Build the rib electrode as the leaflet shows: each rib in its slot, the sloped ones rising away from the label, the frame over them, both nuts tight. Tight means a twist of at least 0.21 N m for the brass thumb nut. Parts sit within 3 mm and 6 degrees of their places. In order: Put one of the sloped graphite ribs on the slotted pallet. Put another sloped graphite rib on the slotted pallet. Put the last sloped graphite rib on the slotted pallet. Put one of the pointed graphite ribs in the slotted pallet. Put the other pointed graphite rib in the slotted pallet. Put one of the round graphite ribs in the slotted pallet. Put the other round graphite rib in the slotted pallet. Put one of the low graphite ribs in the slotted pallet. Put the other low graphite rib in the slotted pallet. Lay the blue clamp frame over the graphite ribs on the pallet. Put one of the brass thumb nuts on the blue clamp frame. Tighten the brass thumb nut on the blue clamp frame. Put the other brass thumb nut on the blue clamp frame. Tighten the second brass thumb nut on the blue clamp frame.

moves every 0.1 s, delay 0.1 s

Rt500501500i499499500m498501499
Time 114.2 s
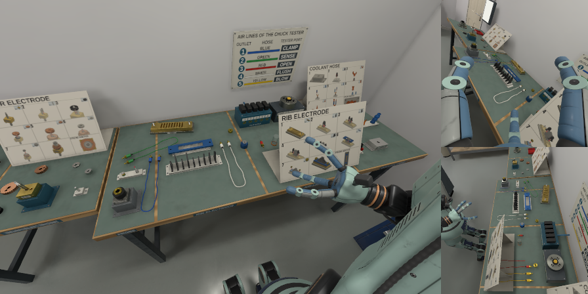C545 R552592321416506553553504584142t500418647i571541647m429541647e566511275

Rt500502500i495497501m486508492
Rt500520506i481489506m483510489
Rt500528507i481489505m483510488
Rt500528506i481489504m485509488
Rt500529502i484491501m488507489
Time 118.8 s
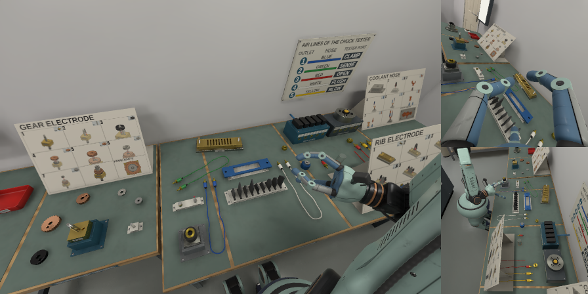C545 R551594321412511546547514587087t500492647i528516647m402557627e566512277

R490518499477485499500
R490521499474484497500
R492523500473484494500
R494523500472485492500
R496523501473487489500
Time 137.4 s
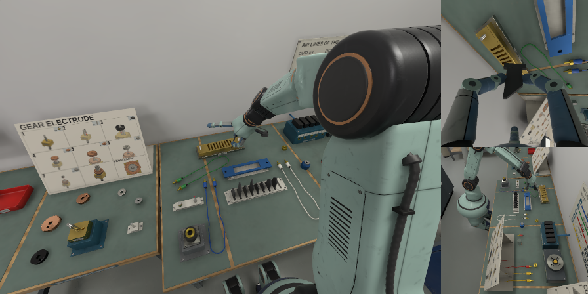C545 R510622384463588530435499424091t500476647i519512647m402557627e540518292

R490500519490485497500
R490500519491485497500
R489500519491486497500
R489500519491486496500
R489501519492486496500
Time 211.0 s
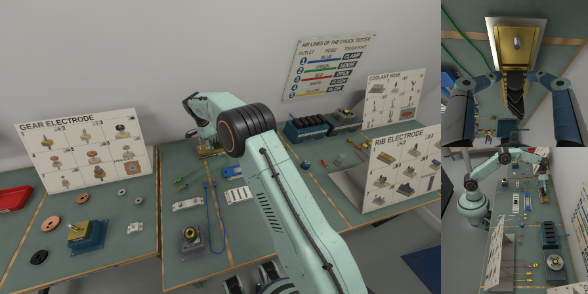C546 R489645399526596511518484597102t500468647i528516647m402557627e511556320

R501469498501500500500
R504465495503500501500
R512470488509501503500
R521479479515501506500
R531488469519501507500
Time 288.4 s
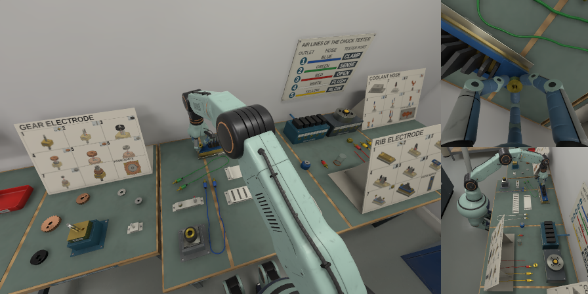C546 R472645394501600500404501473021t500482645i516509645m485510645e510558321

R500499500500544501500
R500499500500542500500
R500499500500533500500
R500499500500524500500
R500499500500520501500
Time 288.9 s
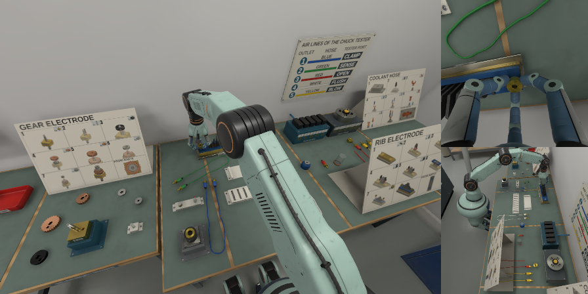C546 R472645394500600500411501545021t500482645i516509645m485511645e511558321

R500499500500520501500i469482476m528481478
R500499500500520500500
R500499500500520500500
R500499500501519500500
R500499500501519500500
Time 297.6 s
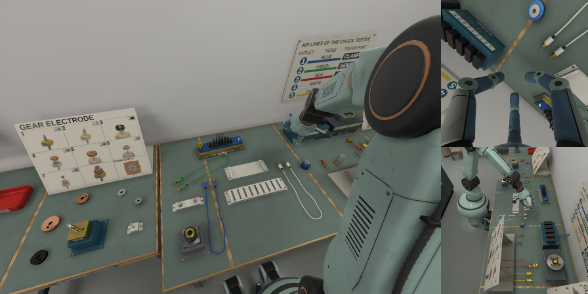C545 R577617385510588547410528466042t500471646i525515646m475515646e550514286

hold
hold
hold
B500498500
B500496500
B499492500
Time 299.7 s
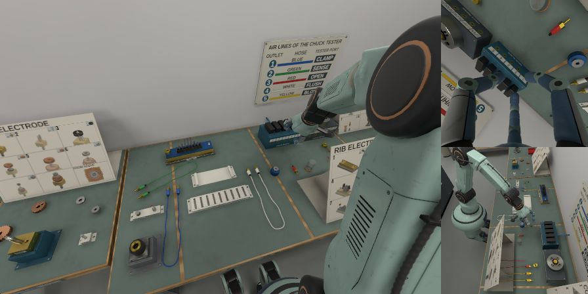C545 R578617385510588547410528466042t500471646i525515646m475515646e552514287

B496461500
B497462500
B497463500
B497463500
B496464500
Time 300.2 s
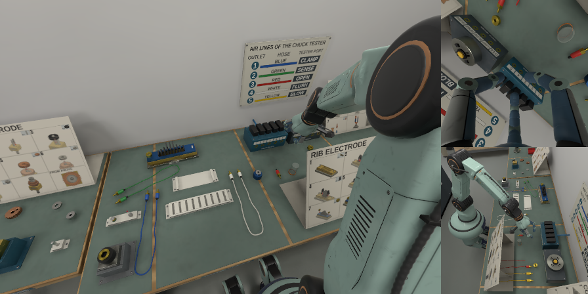C546 R578617385510588547410528466042t500471646i525515646m475515646e552514287

B496466500
B497468500
B498470500
B498472500
B497474500
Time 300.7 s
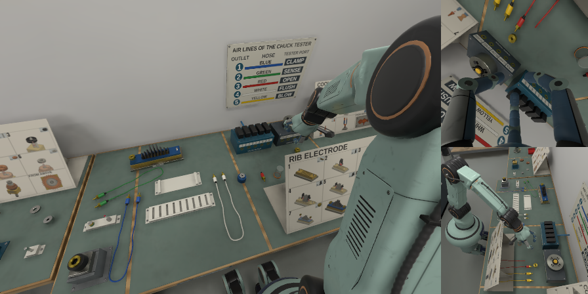C546 R578617385510588547410528466042t500471646i525515646m475515646e552514287

B498477500
B498480500
B498483500
B499486500
B499489500
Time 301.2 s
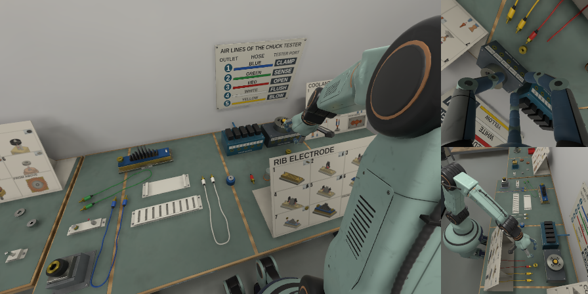C546 R578617385510588547410528466042t500471646i525515646m475515646e550514286

B499493500
B500496500
hold
hold
hold
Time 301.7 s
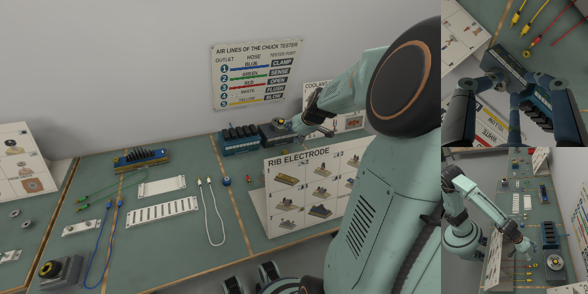C546 R578617385510588547410528466042t500471646i525515646m475515646e550514286

hold
hold
hold
R502507504495501501500
R504516509491502503500
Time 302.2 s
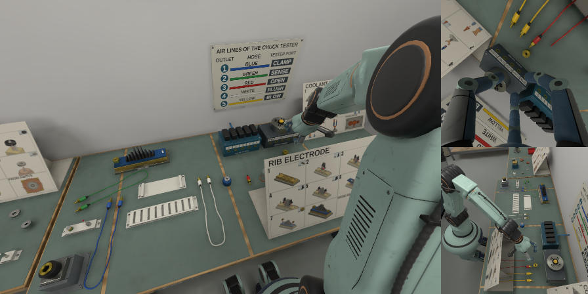C545 R578617385510588546410528466042t500471646i525515646m475515646e550514287

R505523513487502504500
R506525513485502505500
R505527511484503505500
R504529510485503505500
R503529508486503504500
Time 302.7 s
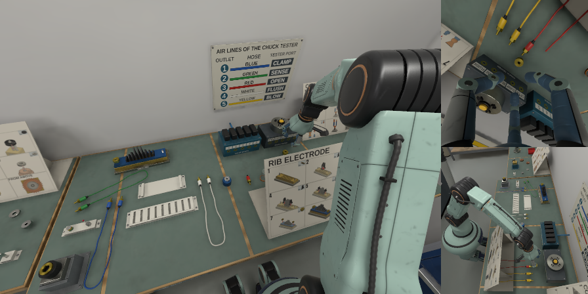C545 R580632391502598518407509465042t500471646i525515646m475515646e557529307

R502529506486502504500
R501524504492501503500
R500518502
R500509500
hold
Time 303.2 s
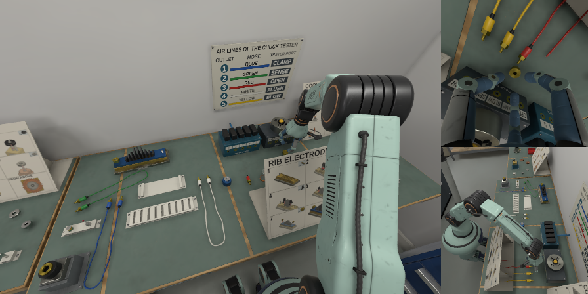C546 R581643392498600505406500467042t500471646i525515646m475515646e560539317

hold
hold
hold
R499507501500501500500
R499516502499503500500
R500522502499503500500
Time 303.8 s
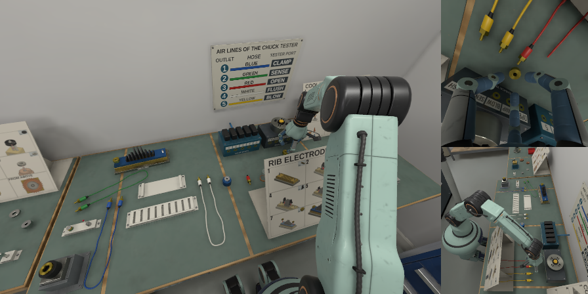C545 R580647393499600505405500469042t500471646i525515646m475515646e560541318

R500523502500502500500
R499519501
R500514500
R500508500
hold
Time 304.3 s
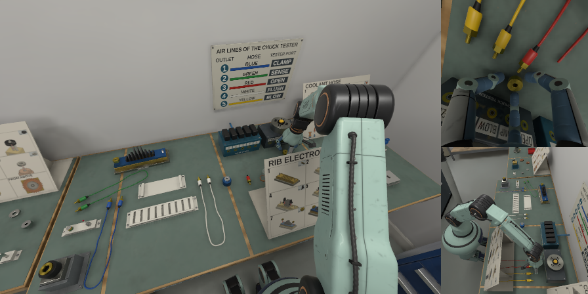C545 R580656393499600504405500470042t500471646i525515646m475515646e561545321

hold
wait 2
Rt500511500i491494500m510494500
hold
Rt500503500i498499500m502498500
Rt500504498i494497497m506496497
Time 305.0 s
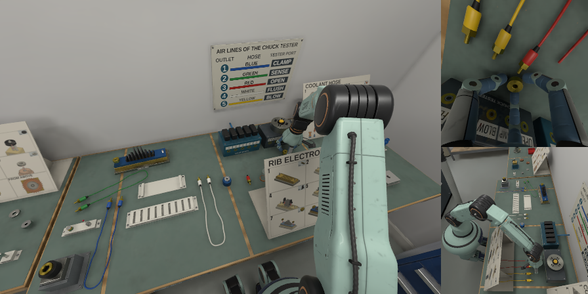C545 R580656393499600505405500470026t500480647i519511647m482511647e561545321

Rt500508496i488493494m511494494
Rt500513494i483490491m517491491
Rt500508497i489494495m510495495
Rm510495496
hold
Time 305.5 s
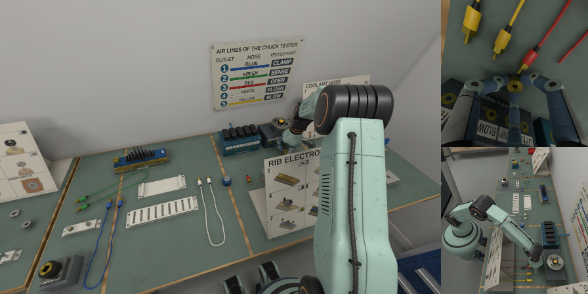C545 R580656393499600505405500470023t500481645i517510645m483509645e561545321

hold
R500492500
R500483499
R501476498
R501470498t500508497m511494495
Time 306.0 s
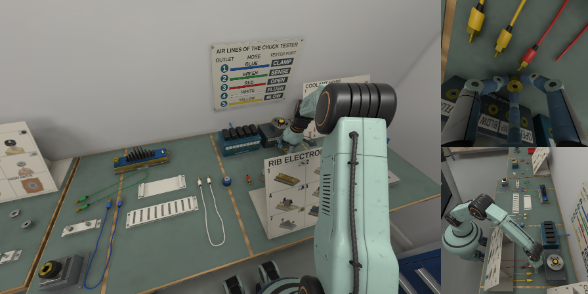C546 R580652393499600505405500470023t500481646i517510645m483509646e560543320

R500462498t500509496i487493494m513493494
R499455498502499499500t500511495i486492493m514492492
R497458497509497497500i485491492m515492492
R494464495516494495500
R486469493520492495500
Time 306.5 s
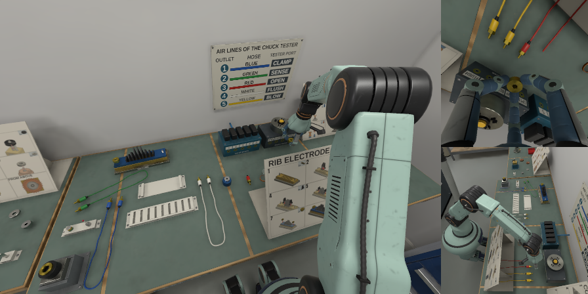C546 R580632392501599511405504468023t500481646i517510645m483509645e558532310

R478472491521492495500
R469478489520491495500t500509496i487493494m512494494
R460485487517490496500t500507497i490494496m509495496
R455492487511490497500
R452497487504490499500i489494495
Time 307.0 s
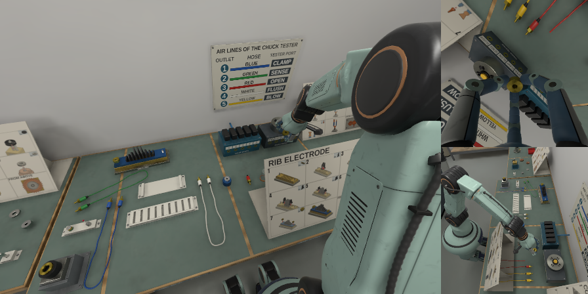C545 R566619388505588547413526459023t500481646i518510646m484509646e548515288

R452499488500489500500
R452499489500489499500t500509497i487493494m511494495
R451499488500489499500t500510496i486492493m513493494
R451499487499489500500t500509497i487493494m511494495
R454499489498489500500t500510496i486492493m513493494
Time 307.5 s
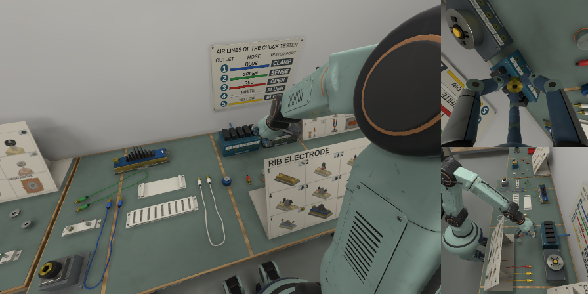C545 R537617380496586551424531442023t500481646i517510646m483509646e542511279

R457499490497490500500t500511495i484491492m515492492
R468499493498493500500
R479499495499495500500
R490499497
R497500499
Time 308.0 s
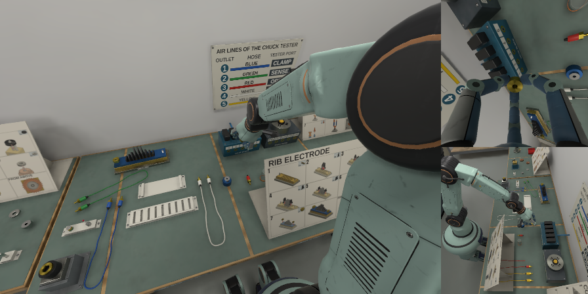C545 R520617376491588547433530432023t500482646i517510646m483509646e540511278

hold
hold
hold
B500502500
B501506500
B501511500
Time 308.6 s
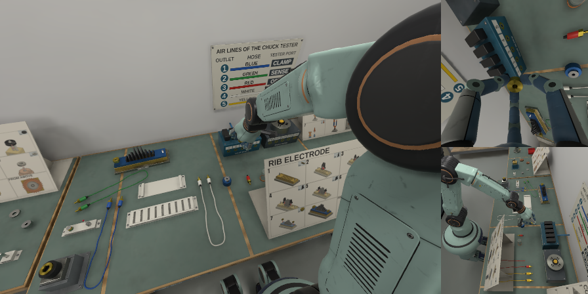C546 R519617376490588547434529431023t500482646i517510646m483509646e539511278

B501516500
B502520500
B502523500
B502526500
B503529500
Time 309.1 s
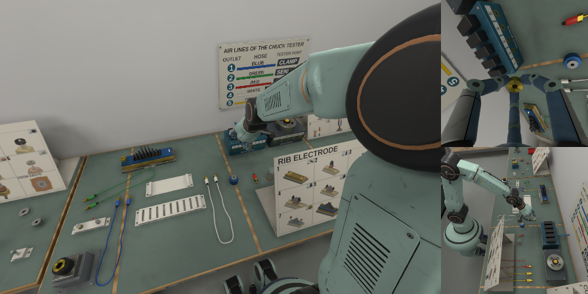C546 R519617376490588547434529431023t500482646i517510646m483509646e538511277

B503532500
B503534500
B503536500
B503537500
B503537500
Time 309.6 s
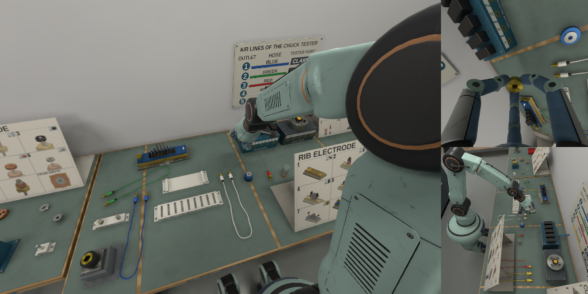C546 R519617376490588547434529431023t500482646i517510646m483509646e539511278

B503537500
B504537500
B504535500
B503534500
B502532500
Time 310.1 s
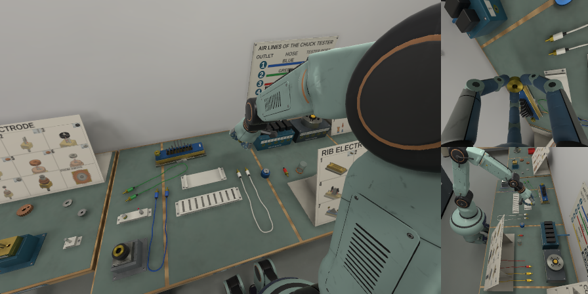C545 R519617376490588547434529431023t500482646i517510646m483509646e540511278

B502529500
B502527500
B502523500
B502519500
B502515500
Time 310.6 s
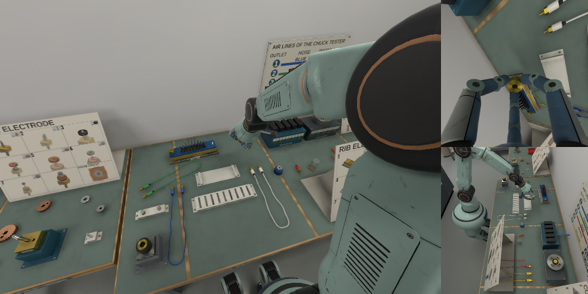C545 R520617376490588547434529431023t500482646i517510646m483509646e539511278

B501511500
B501506500
Rm514493493
hold
hold
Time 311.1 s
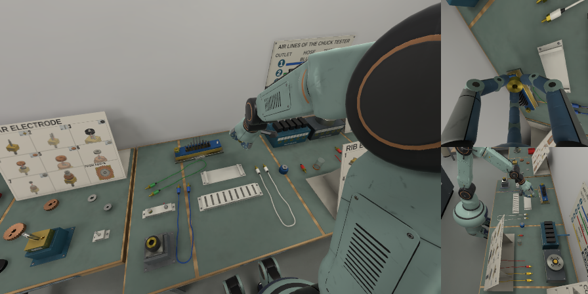C545 R519617376490588547434529431023t500482646i517510646m483509646e539511278

hold
R494502506497496499500
R488504514494491499500
R484507519492488498500
R482507520491487497500
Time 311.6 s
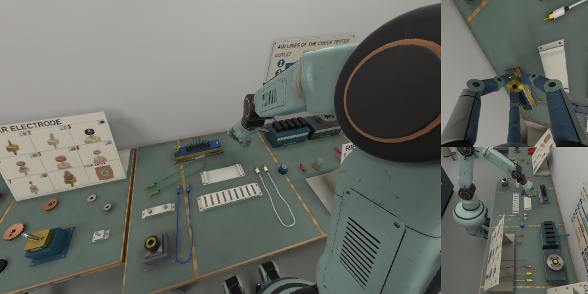C545 R517618379488590542439527426023t500482646i517510646m483509646e538513282

R481507521490486497500
R481507522491486496500
R480508522491485496500
R481508521492486496500
R481508521492486495500
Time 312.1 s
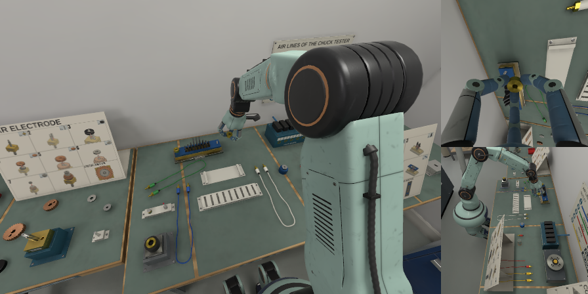C546 R506622390486597522463515409023t500482646i517510646m483509646e533524300

R481508521492486494500
R481511520493486494500
R483515519494487494500
R487521515495489495500
R491524510496493496500
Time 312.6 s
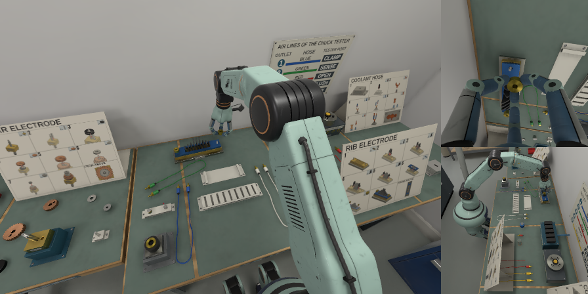C545 R496628400493600504489503401023t500482646i517510646m483509646e525544318

R495521505
R497516502500499500500
R499509500
R500503500
hold
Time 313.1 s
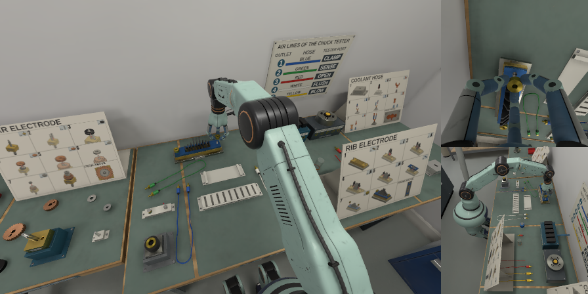C545 R494638403497600500496500400023t500482646i517510646m483509646e522554323

hold
hold
R499501501
R499503501
R499504500
R499504500
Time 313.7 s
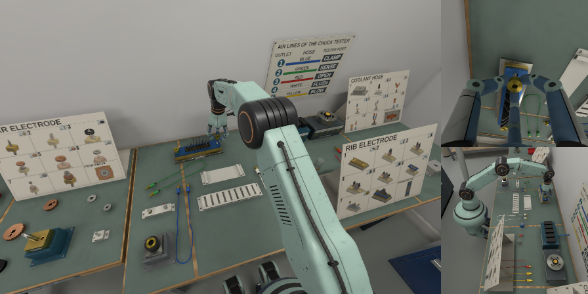C546 R493639403497600500496500400023t500482646i517510646m483509646e522554324

R499505500
R500505500
R500505500
R500504500
R500504500
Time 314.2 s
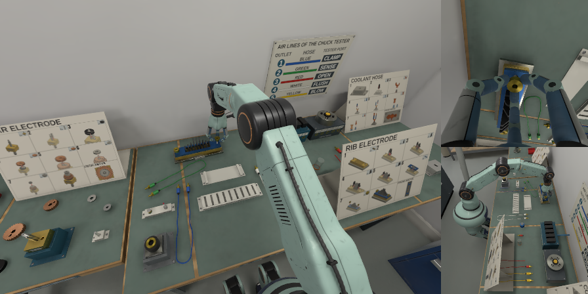C545 R493642403497600500496500400023t500482646i517510646m483509646e522555324

R499504500
R499504500
R500503500
R500503500
R500504500
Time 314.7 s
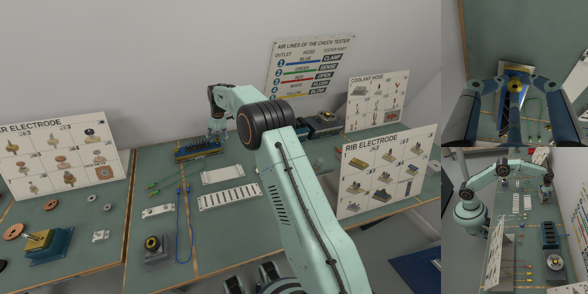C545 R493644403497600500496500400023t500482646i517510646m483509646e522556325

R501503500
R501502500
hold
hold
R500502500499524500500t500512494i482490490m516492492
R500502500499548500500i481489489m517492491
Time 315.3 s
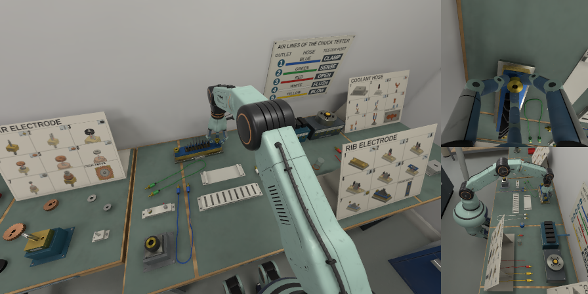C545 R493644403497600500481500402022t500482646i517510646m484510646e521556325

R500502500498556501500
R500502500498558501500m516491491
R500502500498558501500
R500501500498557501500
R500501500498557501500
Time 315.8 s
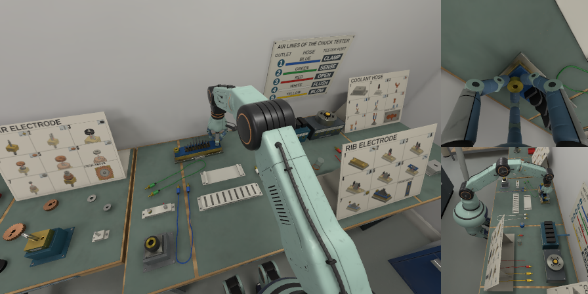C545 R493644403496600501409497459022t500482645i517510646m484510646e522556325

R500502500498558501500
R499502500498558501500
R499501501498557501500
R499501501498557501500
R499502501498558501500i480491489m515491492
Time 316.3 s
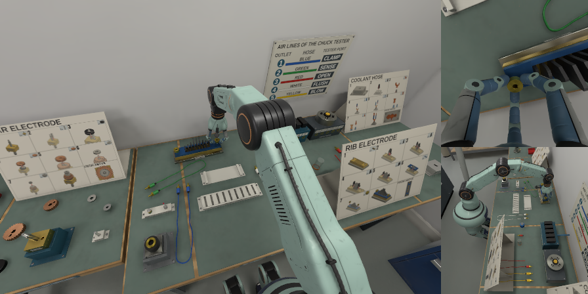C545 R493644403497600500428497569022t500481646i518509646m484510645e521556325

R499502501498559501500
R499501501498557501500
R499501501499556501500
R500502501499557501500
R500502501498557501500
